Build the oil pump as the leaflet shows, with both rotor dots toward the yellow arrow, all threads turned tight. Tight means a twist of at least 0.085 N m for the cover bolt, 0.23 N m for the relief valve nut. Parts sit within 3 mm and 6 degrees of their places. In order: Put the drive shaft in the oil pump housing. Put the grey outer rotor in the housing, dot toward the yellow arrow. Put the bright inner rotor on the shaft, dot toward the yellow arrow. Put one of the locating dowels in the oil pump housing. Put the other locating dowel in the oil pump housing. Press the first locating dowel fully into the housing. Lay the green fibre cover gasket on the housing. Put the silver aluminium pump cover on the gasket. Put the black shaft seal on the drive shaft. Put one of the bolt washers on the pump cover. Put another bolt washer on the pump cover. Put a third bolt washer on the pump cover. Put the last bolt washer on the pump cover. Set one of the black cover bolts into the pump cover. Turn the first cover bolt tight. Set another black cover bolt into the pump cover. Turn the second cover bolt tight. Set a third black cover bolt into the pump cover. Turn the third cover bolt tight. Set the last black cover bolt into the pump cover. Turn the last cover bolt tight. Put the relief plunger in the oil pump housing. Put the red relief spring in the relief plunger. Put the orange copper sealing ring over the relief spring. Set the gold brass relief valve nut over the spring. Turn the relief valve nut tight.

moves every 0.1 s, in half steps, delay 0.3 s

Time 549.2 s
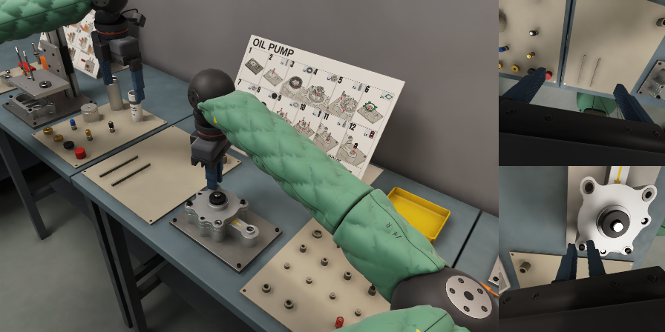C538 R484637411500600499466499406017e557602312 L428606458499600499576500435110e308583446

hold
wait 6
R501496498500486500500
R501496498500462500500
R501498498500442500500
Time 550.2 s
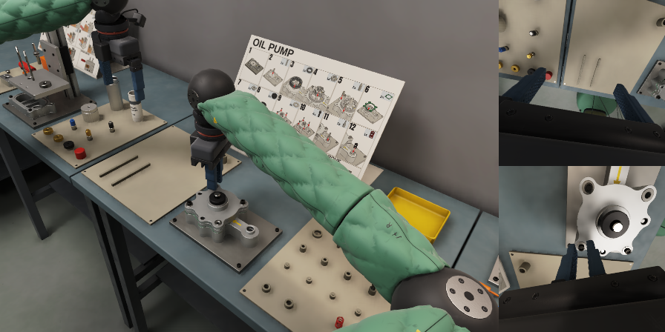C538 R484637411500600499466499406017e557602312 L428606458499600499576500435110e308583446

R501498498502436501500
R501498498502434501500
R501496498500434500500
R499496498500436500500
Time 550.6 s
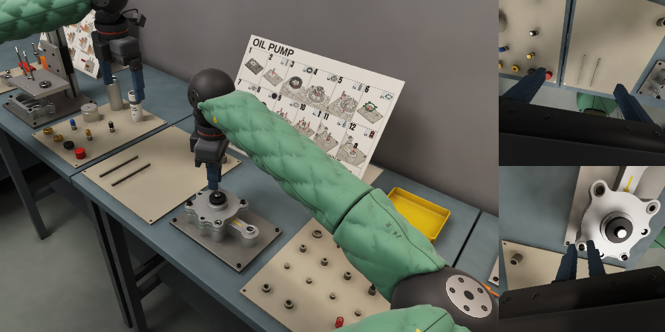C538 R484637411500600499494499400017e557602312 L428606458499600499576500435110e308583446

R499496498500434500500
R501498496500436500500
R501498496500436500500
R501498496500436500500
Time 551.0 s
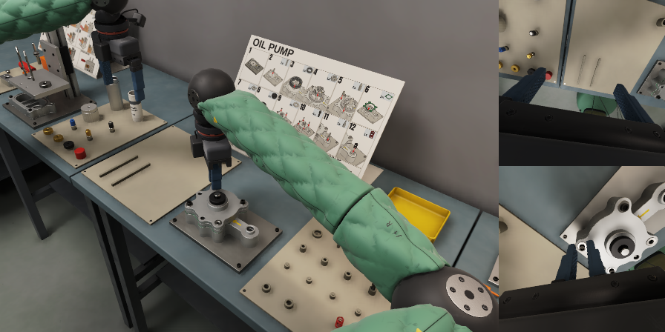C538 R485637412501600499540499408017e557602312 L428606458499600499576500435110e308583446

R499496498500436500500
R501496498500434500500
R501498498502434501500
R501498498501436502500
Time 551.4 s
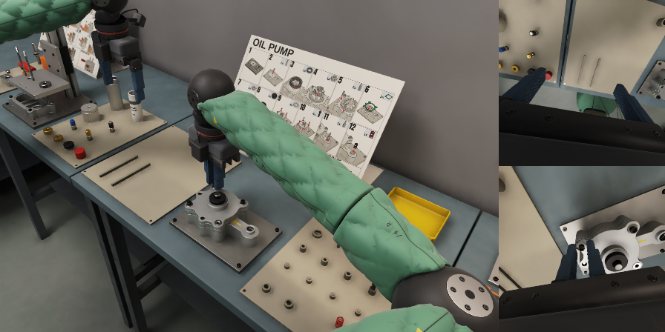C538 R485637412501600499577499436017e557601312 L428606458499600499576500435110e308583446

R499496496499436502500
R501496498500436500500
R501498498500436500500
R499498498500436500500
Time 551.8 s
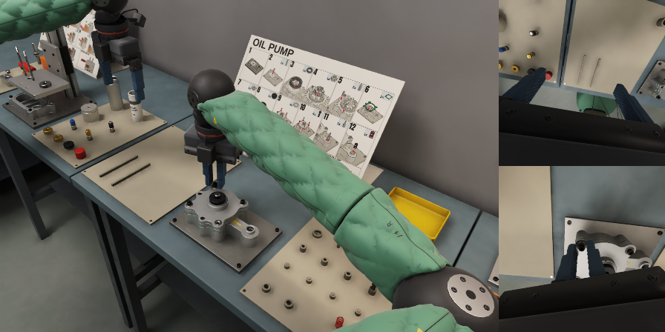C538 R485637413500600500597500477017e558601312 L428606458499600499576500435110e308583446

R499496498500436500500
R499496498502436501500
R501498498502436501500
R501498496500436500500
